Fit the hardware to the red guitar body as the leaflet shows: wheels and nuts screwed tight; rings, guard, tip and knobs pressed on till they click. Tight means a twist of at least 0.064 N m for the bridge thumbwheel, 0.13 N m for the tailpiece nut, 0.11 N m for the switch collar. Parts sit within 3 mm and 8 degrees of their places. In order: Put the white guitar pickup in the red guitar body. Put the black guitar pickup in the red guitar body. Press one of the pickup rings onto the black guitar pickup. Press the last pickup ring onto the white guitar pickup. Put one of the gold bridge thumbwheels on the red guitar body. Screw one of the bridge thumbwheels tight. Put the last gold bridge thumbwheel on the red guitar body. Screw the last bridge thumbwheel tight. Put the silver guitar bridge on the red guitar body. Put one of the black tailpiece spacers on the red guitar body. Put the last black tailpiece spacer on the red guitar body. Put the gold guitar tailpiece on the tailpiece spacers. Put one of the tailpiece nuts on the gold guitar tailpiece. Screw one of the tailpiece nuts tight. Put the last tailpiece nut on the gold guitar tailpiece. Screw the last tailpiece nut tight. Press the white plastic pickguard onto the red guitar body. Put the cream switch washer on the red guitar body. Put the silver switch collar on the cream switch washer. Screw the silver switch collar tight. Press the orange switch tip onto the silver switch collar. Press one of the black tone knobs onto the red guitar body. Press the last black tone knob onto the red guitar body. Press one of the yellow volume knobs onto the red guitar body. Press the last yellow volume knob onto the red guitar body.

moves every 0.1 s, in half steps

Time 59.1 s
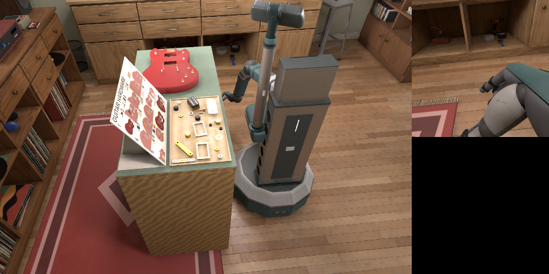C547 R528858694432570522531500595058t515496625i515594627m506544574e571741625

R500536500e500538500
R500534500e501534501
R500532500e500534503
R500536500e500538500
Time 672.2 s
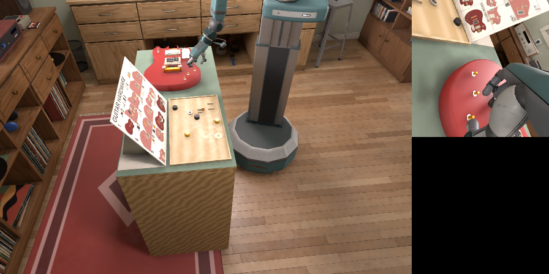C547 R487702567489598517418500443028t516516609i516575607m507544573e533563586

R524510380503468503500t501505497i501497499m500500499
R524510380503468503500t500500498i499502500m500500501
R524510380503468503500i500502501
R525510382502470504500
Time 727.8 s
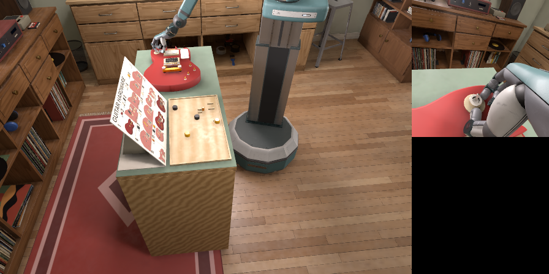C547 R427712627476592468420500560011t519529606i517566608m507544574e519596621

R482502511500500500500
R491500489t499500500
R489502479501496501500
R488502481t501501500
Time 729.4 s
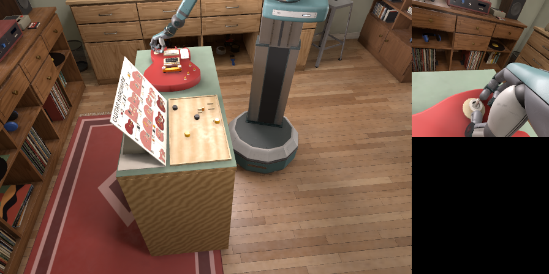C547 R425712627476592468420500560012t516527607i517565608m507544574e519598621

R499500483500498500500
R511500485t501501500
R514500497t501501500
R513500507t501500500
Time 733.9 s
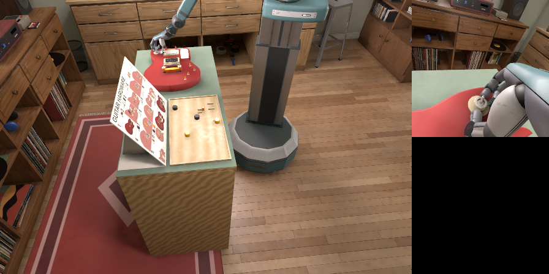C547 R426712625477592468419500559012t518528606i517567608m507544574e519596620

R515500511500502500500
R498502520500504500500
R480502525
R479502511
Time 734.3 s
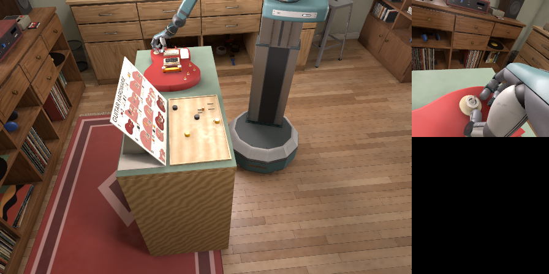C547 R426712629476592468420500560012t518528606i517566608m507544574e519597622

R491500489500498500500
R491500481500496503500
R489500482
R501500484500498500500
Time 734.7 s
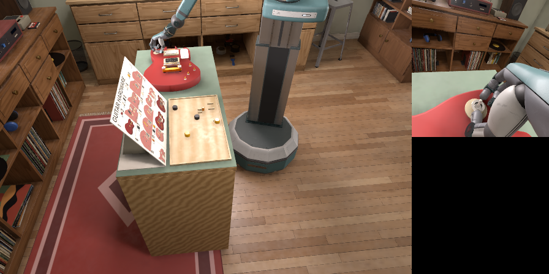C547 R424712626476592468419500559012t516527607i517566608m507544574e519598621

R509500487500498500500
R514500497t501501500
R514500505500502500500
R516500509
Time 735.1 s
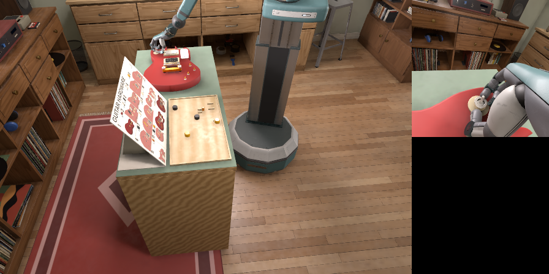C547 R426712625476592468419500559012t518529606i517567608m507544574e519596620

R515500511t499499500
R498502520500502500500
R480502525500504500500i500498499
R479502511500502500500
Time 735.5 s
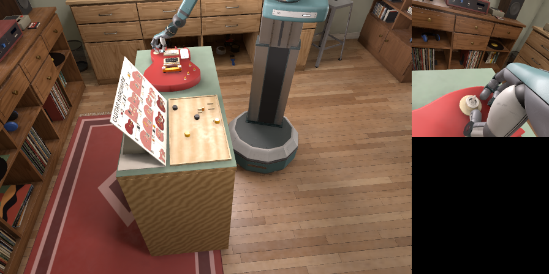C547 R426712629476592468420500560012t518528607i517566608m507544574e519597622

R490502491500498500500t499500500
R491500481501496501500i500501500
R489502479
R499500483500498500500t501501499
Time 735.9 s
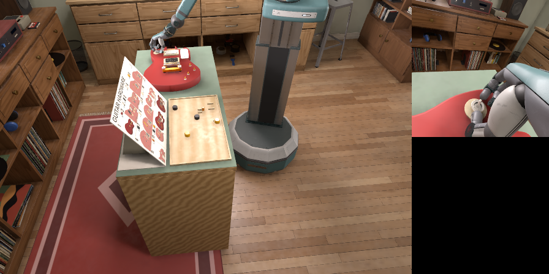C547 R424712626477592468419500559013t516527607i517566607m507544574e519598621

R511500485500498500500
R514500497i500499500
R513500507500502500500t501500500
R515500511
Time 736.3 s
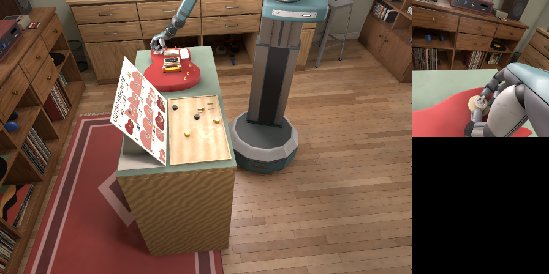C547 R426712625477592468419500559012t518528606i517567608m507544574e519597620

R515500511500502500500
R499500518500502500500t498499501
R480502525500504500500i500498500
R479502511500502500500
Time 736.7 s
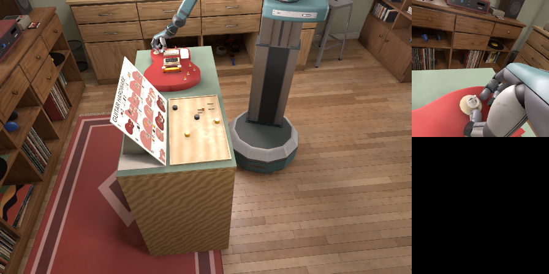C547 R426712629476592468420501560012t518528607i517566608m507544574e519597622

R490500491501498501500i500501500
R491500481501496501500t500502499i500501500
R491500481
R499500483500498500500
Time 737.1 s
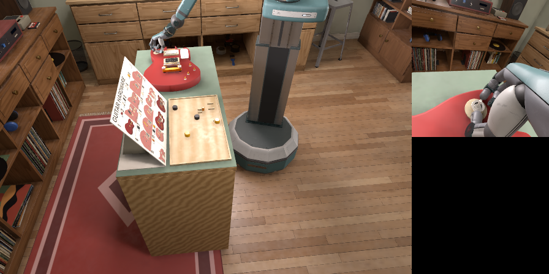C547 R424712626477592468419500559013t516527607i517566608m507544574e519598621

R511500485
R515500495t501501500
R512500508
R506500517500502500500i500498499
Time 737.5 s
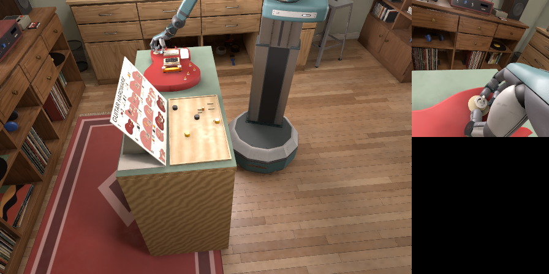C547 R426712625477592468419500559012t518529606i517568608m507544574e519597620

R501500520500504500500t499499500
R498500514
hold
hold
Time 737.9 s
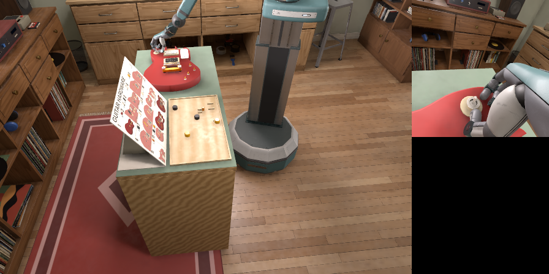C547 R426712628477592468420500560012t518528606i517566607m507544574e519597622

Rt498500500
hold
R495502509
R488502513500502500500
R490502502499500501500
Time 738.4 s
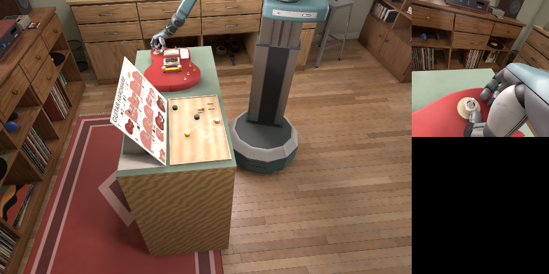C547 R425712629477592468420501561014t517526607i517566607m507544574e519598622

R491500486500498503500
R489502479
R489502479500496500500t502502498
R499502480
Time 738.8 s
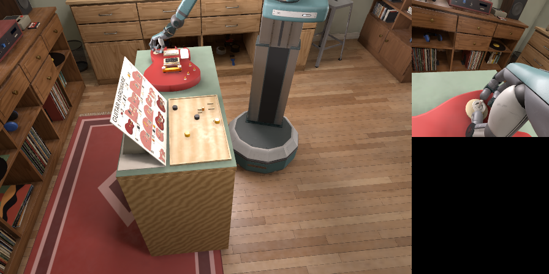C547 R424712626477592468419500559012t516528606i517566607m507544574e519598621

R512502484
R517500494t502501500
R514498505t501500501
R515500511
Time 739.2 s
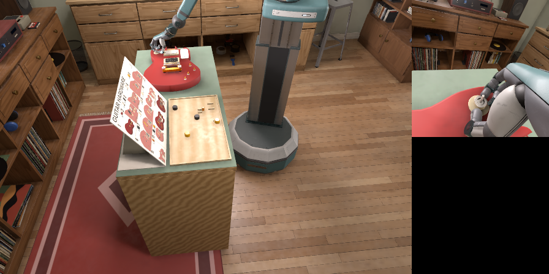C547 R426712625477592468419500559012t518529606i517568608m507544574e519596620

R513500512500502500500t499499501
R498502520500504500500i500497500
R478502526i500497499
R478502512i500499500
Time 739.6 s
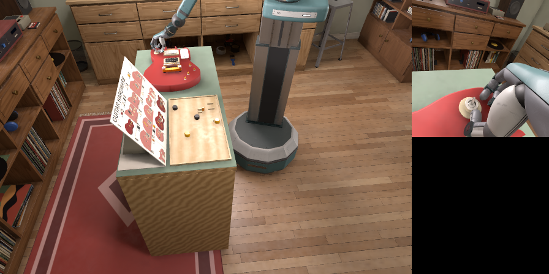C547 R425712629477592468420501560013t517526607i517565608m507544574e519597622

R488502492500498500500t499500500
R489502482
R488502481500496503500
R501502482t502501499
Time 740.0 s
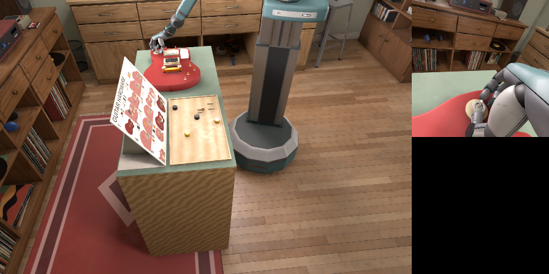C547 R424712626476592468419500559012t516527607i517565608m507544574e519598621

R512502484
R517500494
R514498505
R516500509
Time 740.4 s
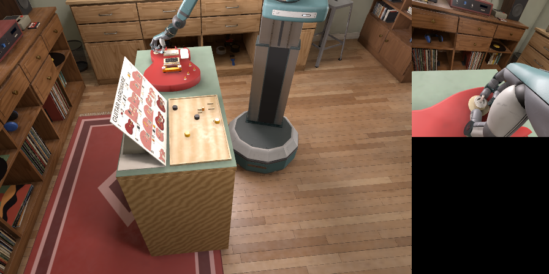C547 R426712625476592468419499559013t518528606i517568609m507544574e519596620

R515502511500502500500
R498502520499504499500
R478502526t498499501i500497499
R478502512i500499499
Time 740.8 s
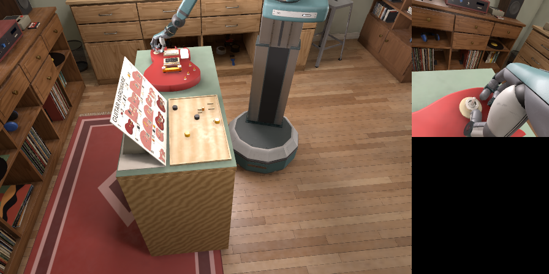C547 R425712629476592468420501560013t518526607i517565608m507544574e519597622

R488500492501498501500
R489500482501496501500t500502499
R489502482
R501502482500498500500
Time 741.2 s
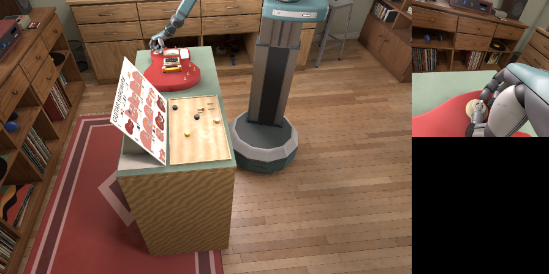C547 R424712626477592468419500559012t516527606i517565607m507544574e519598621

R512500484t502502500
R517500494
R516500506t501500500
R516500509500502500500i500498500
